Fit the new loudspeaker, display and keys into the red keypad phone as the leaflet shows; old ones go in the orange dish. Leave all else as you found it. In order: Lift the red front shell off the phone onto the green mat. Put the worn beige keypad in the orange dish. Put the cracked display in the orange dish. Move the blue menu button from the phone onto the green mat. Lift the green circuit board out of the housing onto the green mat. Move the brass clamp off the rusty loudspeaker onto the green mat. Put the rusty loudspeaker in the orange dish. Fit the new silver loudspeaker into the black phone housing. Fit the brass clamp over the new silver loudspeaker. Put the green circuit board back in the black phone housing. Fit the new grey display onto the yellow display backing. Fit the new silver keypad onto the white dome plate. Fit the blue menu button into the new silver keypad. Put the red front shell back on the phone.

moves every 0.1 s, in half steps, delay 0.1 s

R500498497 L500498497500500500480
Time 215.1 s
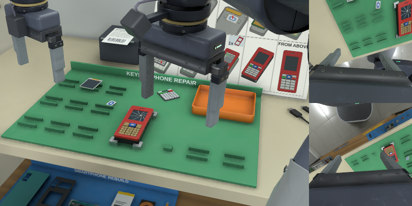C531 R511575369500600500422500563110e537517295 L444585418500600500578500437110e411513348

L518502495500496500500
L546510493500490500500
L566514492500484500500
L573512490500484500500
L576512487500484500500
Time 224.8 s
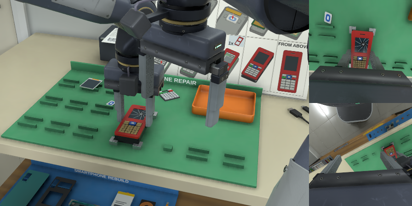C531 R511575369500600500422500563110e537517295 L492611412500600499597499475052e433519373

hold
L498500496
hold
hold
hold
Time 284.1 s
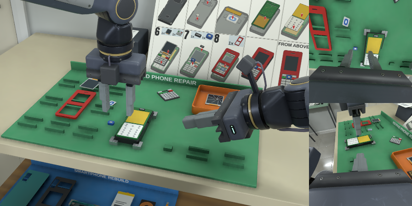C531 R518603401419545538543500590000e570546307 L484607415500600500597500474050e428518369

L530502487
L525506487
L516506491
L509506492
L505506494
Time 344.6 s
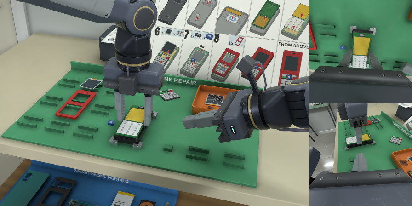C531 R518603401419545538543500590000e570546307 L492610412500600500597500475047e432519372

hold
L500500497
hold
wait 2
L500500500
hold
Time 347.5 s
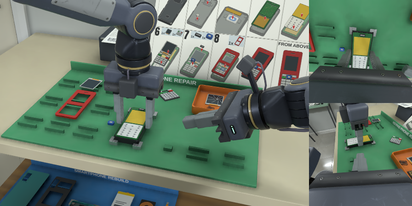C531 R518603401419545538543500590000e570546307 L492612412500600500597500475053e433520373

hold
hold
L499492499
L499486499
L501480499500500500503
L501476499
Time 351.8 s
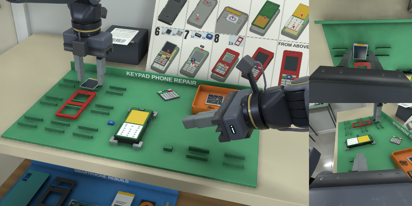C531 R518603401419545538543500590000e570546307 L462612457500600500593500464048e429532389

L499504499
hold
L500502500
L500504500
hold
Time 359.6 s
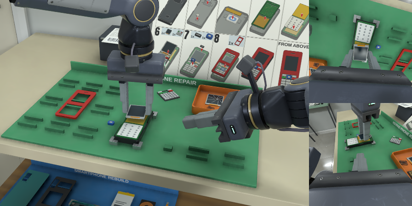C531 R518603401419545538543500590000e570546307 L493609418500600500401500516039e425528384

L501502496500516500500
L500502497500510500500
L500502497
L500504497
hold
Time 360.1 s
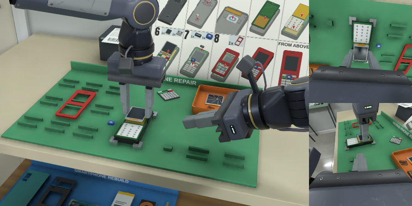C531 R518603401419545538543500590000e570546307 L493610417500600500403500526039e425529385

L499502499
hold
hold
L500498497
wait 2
L501500499
hold
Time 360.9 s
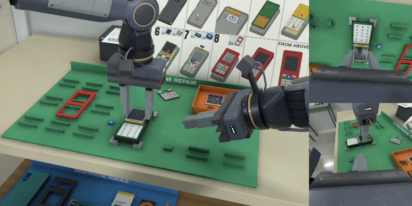C531 R518603401419545538543500590000e570546307 L493610417500600500403500525039e425529385

L501502499
hold
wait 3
L500500497
hold
L499500499501502501500
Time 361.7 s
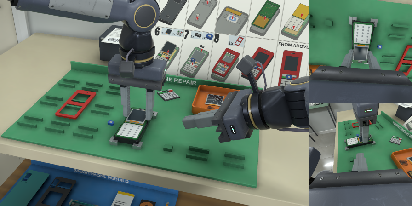C531 R518603401419545538543500590000e570546307 L494611417500600500403500525039e425529386

hold
L500498497500500500500
L500498497500500500514
L500498497500500500507e496506507
hold
hold
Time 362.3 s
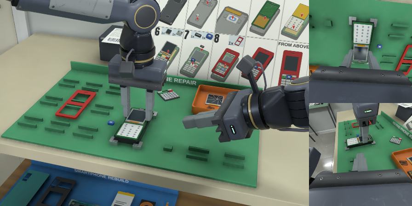C531 R518603401419545538543500590000e570546307 L494611417500600500404500526039e425530386

hold
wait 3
L499498499
L499494499
L497488497
L498482496
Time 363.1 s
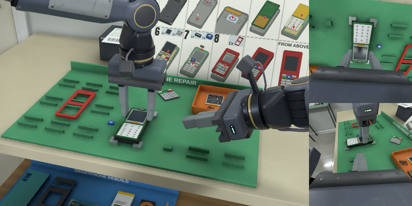C531 R518603401419545538543500590000e570546307 L494610417500600500403500526046e425530386

L501480496
hold
hold
L499498499
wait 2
L501496501500496500500
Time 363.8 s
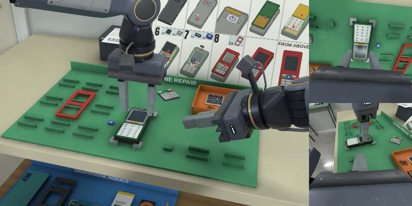C531 R518603401419545538543500590000e570546307 L494608417500600500403500526046e425529385

L503492505500492500500
L506492511500486500500
L509490516501480499500
L513490525501478499500
L515490532500478500500
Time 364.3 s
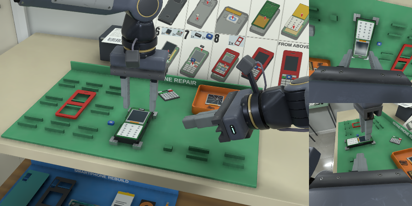C531 R518603401419545538543500590000e570546307 L495606420500600500401500517046e426529386

L519490539500480500500
L526490542500478500500
L528494547500478500500
L531496549500478500500
L530498551501478501500
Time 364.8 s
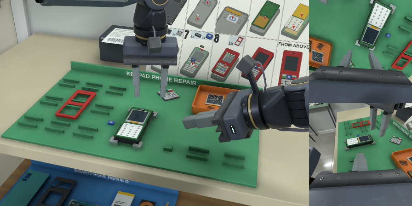C531 R518603401419545538543500590000e570546307 L501604430500600499400500497046e433534391

L527502548501478501500
L522506541501478499500
L520510537501478499500
L519512530501478499500
L516512525500480500500
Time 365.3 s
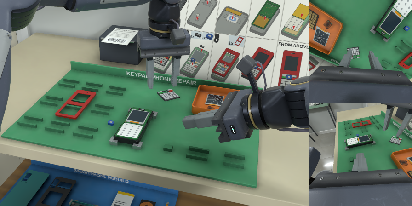C531 R518603401419545538543500590000e570546307 L508605443500600500403500477046e444541397

L510512519500480500500
L506516514501478501500
L505516510503482500500
L504514504501486499500
L501512501
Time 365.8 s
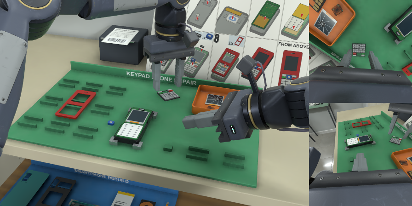C531 R518603401419545538543500590000e570546307 L511610448500600500409500459046e449546399

L501512501
L500510500
L500506497
hold
hold
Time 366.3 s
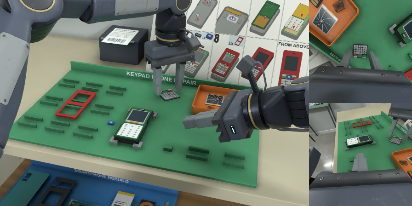C531 R518603401419545538543500590000e570546307 L511613449500600500410500456046e449547400

L499498499
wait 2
L500502497500498500500
L503506497
L503510497
L503508497501498501500
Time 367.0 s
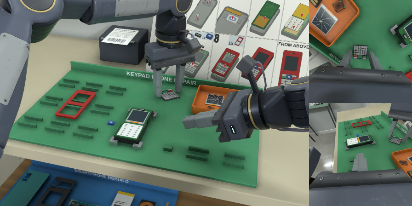C531 R518603401419545538543500590000e570546307 L511614449500600500410500455046e449547400

hold
hold
hold
L497500497
L497500497499500499500
hold
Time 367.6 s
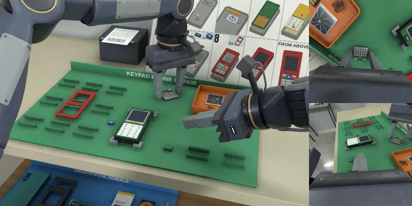C531 R518603401419545538543500590000e570546307 L511615448500600500411500455046e450547400

hold
hold
L500498497500500500496
hold
L499498499500500500496
L499498499500500500496
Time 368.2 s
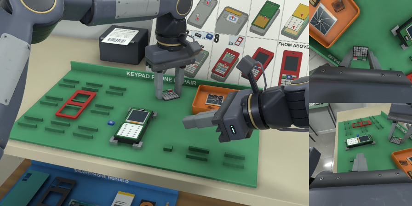C531 R518603401419545538543500590000e570546307 L511615448500600499411500455042e450547400

hold
L500498497500500500496
L500498497500500500496
L500498497501500501496
hold
L499498499501500499496
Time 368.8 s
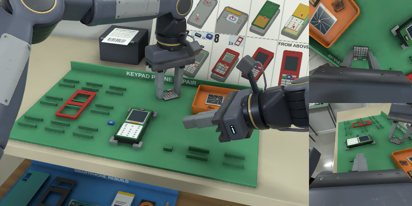C531 R518603401419545538543500590000e570546307 L511615448500600499411500455038e450547400

L499498499501500499505
hold
hold
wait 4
L500494497
L500490497
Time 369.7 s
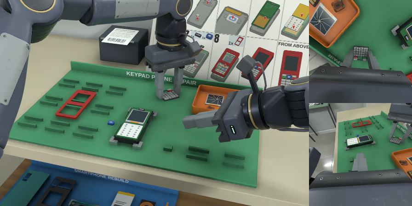C531 R518603401419545538543500590000e570546307 L511615448500600500411500455037e449547400

L500486497
L500484497
L500482494500506500500
L498480490500510500500
L496480486500514500500
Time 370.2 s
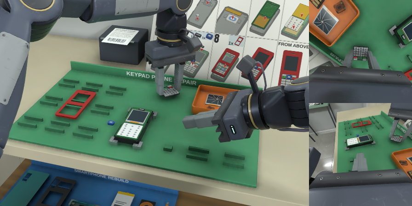C531 R518603401419545538543500590000e570546307 L511612448500600500410500456037e449546399

L493478481500518500500
L487480475500520500500
L484482470500518500500
L483482466500518500500
L482482460500518500500
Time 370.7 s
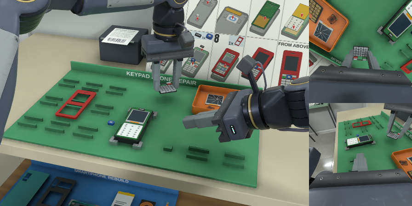C531 R518603401419545538543500590000e570546307 L509607443500600500405500470037e445541397

L476482452500520500500e464478486
L473484446499518501500
L468486442499518501500
L467490438499518499500
L468496437499518499500
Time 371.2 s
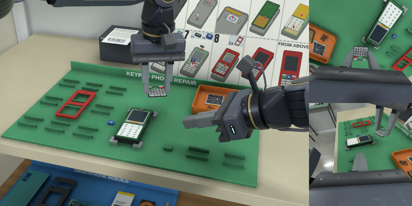C531 R518603401419545538543500590000e570546307 L503603431500600500401500487037e435534392

L471500436500520500500
L473504441500520500500
L471504442500518500500
L476506449499518501500
L480506453500520500500
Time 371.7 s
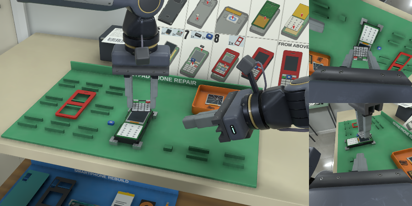C531 R518603401419545538543500590000e570546307 L495604415501600500400501504037e425527383

L484506464500518500500
L487506470500518500500
L492508476500516500500
L492512482500514500500
L494510486500510500500
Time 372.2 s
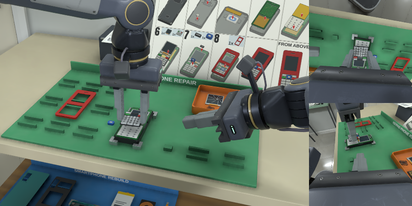C531 R518603401419545538543500590000e570546307 L491606406500600500402500521037e421524378

L497508492
L498506496
L498506496
L497506497
L497504497
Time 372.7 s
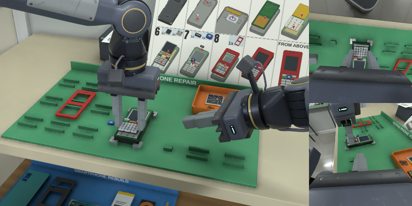C531 R518603401419545538543500590000e570546307 L490609404500600500403500525037e421524378

L499502499
hold
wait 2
L500500497
L500502497
L499504499
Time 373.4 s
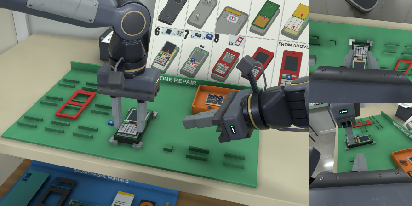C531 R518603401419545538543500590000e570546307 L490610404500600500403500525037e421524378

L500504500
hold
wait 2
L499500499
L500500497500502500500
L500500497
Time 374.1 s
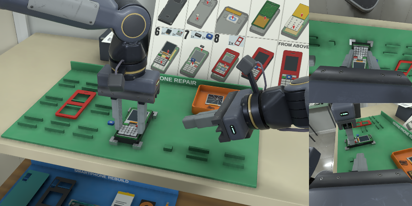C531 R518603401419545538543500590000e570546307 L490611405500600500403500525037e421524378

hold
hold
L499498499500500500514
L499498499500500500507
hold
hold
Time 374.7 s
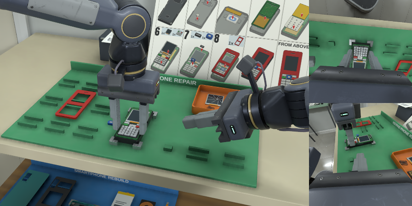C531 R518603401419545538543500590000e570546307 L490611405500600500403500526051e421524378

L500500497500500500496
hold
hold
hold
hold
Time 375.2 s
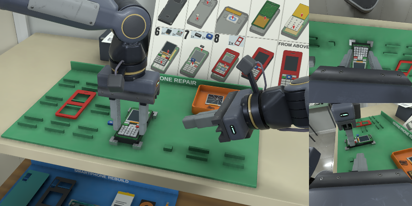C531 R518603401419545538543500590000e570546307 L490611404500600500403500526047e421524379

L499498499500500500497
hold
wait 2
L500494497
L503490497
L503484497
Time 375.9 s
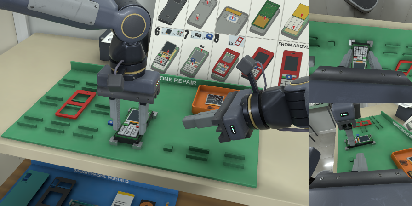C531 R518603401419545538543500590000e570546307 L490611404500600500403500526044e421524378

L500480497
hold
L500494497
hold
hold
L495496503500500500496
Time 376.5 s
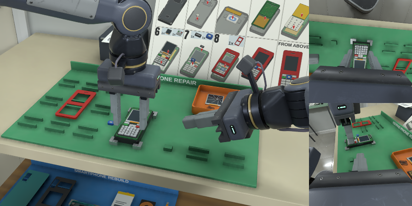C531 R518603401419545538543500590000e570546307 L490608404500600500403500526044e421524377

L491496508
L484496512500500500496
L480496517500500500496
L476496521
L473498524500500500496
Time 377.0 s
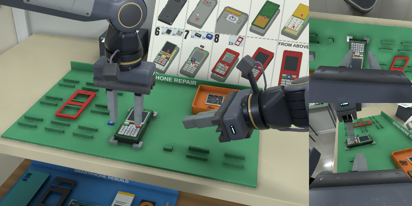C531 R518603401419545538543500590000e570546307 L488607407500600500403500526040e420523377

L473502524500500500505
L475506525
L479508524
L484512518
L488514511
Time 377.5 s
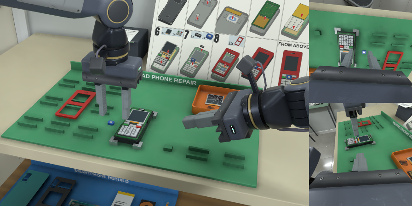C531 R518603401419545538543500590000e570546307 L481608414500600499403500526040e417524376

L489516506501500501496
L495514503
L497514500500500500496
L500512500
L499508499501500499496
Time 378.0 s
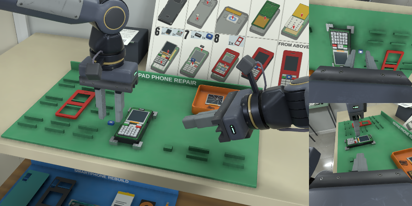C531 R518603401419545538543500590000e570546307 L479612416500600500403500526027e417525378

L499504499
hold
hold
hold
L501500499
L501502499500500500503
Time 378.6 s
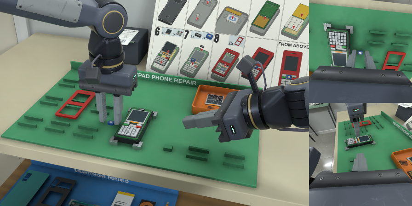C531 R518603401419545538543500590000e570546307 L479614416500600500403500526023e417525378

L501502499
L501502499
hold
L500500497500500503496
L500498497
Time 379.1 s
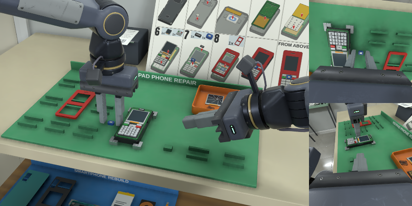C531 R518603401419545538543500590000e570546307 L479615417500600500403500526026e417525379

L500498497500500500500
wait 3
L499498499
hold
L499500499
hold
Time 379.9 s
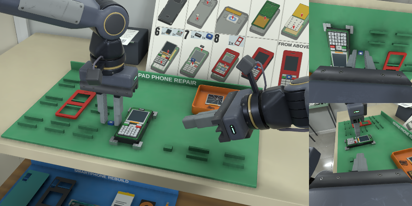C531 R518603401419545538543500590000e570546307 L479615416500600500403500526021e417525379

hold
hold
L500498497500500500497
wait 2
L499498499
L499498499501500499497
hold
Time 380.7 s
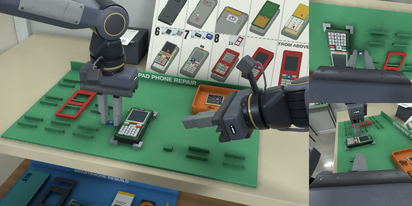C531 R518603401419545538543500590000e570546307 L479615416500600500403500526018e417525379

L500498497500500500497
hold
L500498497500500500497
hold
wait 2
L500494497
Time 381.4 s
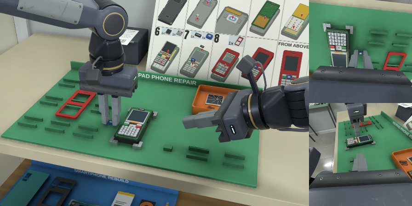C531 R518603401419545538543500590000e570546307 L479615416500600500403500526014e417525379

L500486497
L500480497
L503480497
L505480494
L509480492
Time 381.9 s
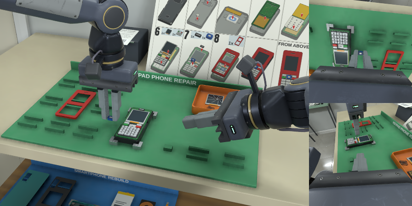C531 R518603401419545538543500590000e570546307 L479611416500600500403500526014e417524377

L515480489
L520480486
L523484483
L524490482
L524494482
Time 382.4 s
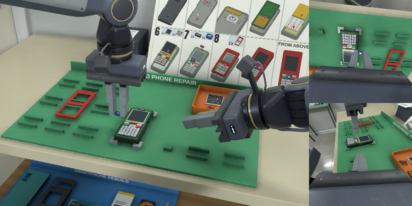C531 R518603401419545538543500590000e570546307 L484607413500600500403500526014e418524377

L525496484
L523500486
L521504489
L514506491
L508508491
